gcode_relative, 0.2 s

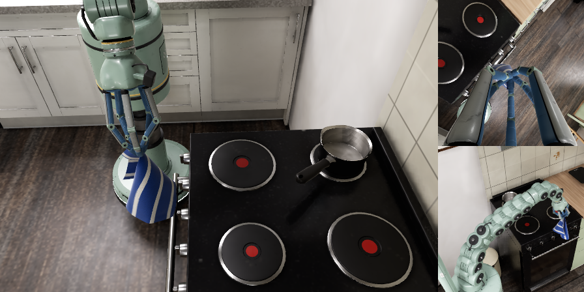R 160 -704 1151, 7 -38 -92, -97 17 -15, 0, tips 0 -1 191, 6 -2 193, 2 3 194, -4 6 189, -7 -2 191. Camera 312 -1219 1698, 2 69 -73, 100 -4 -1

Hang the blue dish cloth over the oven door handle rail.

G91 G1 X0.0 Y0.0 Z0.0 A0.0 B0.0 C0.0 S83.1
